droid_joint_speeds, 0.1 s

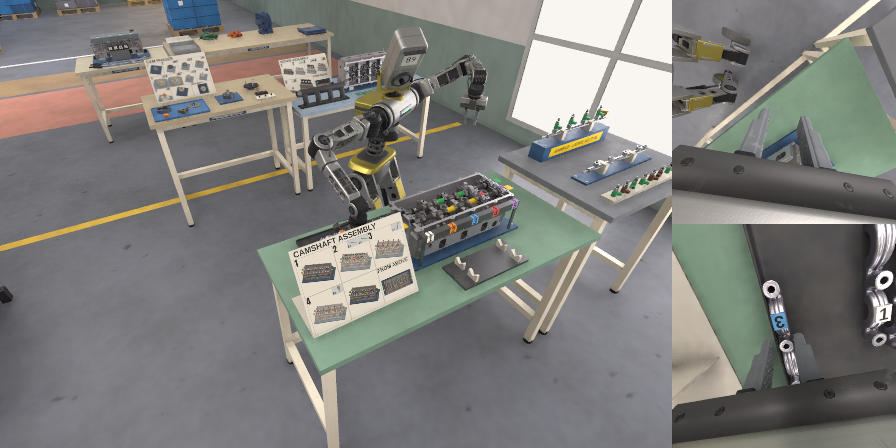R joints 74 103 -104 87 -85 61 -80, 237 -611 20, 0 0 -100, -89 46 0, 24. L joints 123 49 -100 115 -64 94 -14, 363 179 292, 0 0 -100, 98 18 0, 34. Torso joints 416. Base. Camera 828 -1565 1042, -46 63 -62, 82 57 -3

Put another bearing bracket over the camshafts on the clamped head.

[0.00, -0.01, -0.01, -0.02, 0.01, -0.01, -0.01, 1.00, 0.00, -0.01, 0.00, 0.00, 0.00, 0.00, 0.00, 0.69, 0.000, 0.000, 0.000, 0.00]
